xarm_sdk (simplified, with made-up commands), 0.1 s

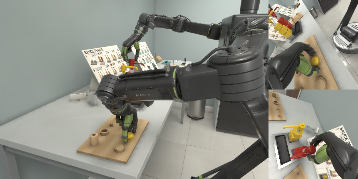R 536 -64 220, -4 -7 -100, 78 62 -8, 32, tips 15 23 124, 24 70 126, 7 70 126, -10 42 58, -22 41 53. L 413 360 26, 0 0 -100, 1 100 0, 51, tips 15 -14 124, 24 -80 125, 6 -80 126, -10 -41 66, -21 -39 59. Base. Camera 232 896 372, 27 -91 -31, -96 -29 0
right.set_servo_cartesian([535.6, -64.3, 220.0, -175.4, 1.7, 128.8])
right.set_gripper_position(284)
right.move_thumb(14.8, 22.7, 124.3)
right.move_index(24.2, 69.6, 125.6)
right.move_middle(6.7, 70.1, 125.6)
right.move_ring(-9.6, 41.6, 58.2)
right.move_little(-21.9, 41.3, 52.7)
left.set_servo_cartesian([412.6, 359.6, 25.9, -179.8, 0.0, 179.6])
left.set_gripper_position(452)
left.move_thumb(14.8, -13.7, 124.3)
left.move_index(23.9, -79.8, 125.1)
left.move_middle(6.0, -79.8, 125.6)
left.move_ring(-9.6, -40.6, 65.7)
left.move_little(-21.0, -38.8, 59.4)
base.move(0.0, 0.0, 0.0)

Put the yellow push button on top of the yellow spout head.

right.set_servo_cartesian([535.7, -64.1, 220.4, -175.4, 1.7, 128.8])
right.set_gripper_position(464)
right.move_thumb(14.8, 13.3, 124.3)
right.move_index(24.1, 80.1, 125.7)
right.move_middle(6.7, 80.5, 125.6)
right.move_ring(-9.6, 41.6, 59.7)
right.move_little(-21.3, 40.3, 56.3)
left.set_servo_cartesian([412.5, 359.7, 26.3, -179.9, 0.1, 179.6])
left.set_gripper_position(451)
left.move_thumb(14.9, -14.3, 124.3)
left.move_index(23.8, -79.2, 125.1)
left.move_middle(6.0, -79.3, 125.6)
left.move_ring(-9.7, -40.7, 65.8)
left.move_little(-21.6, -39.5, 58.9)
base.move(0.0, 0.1, 0.0)
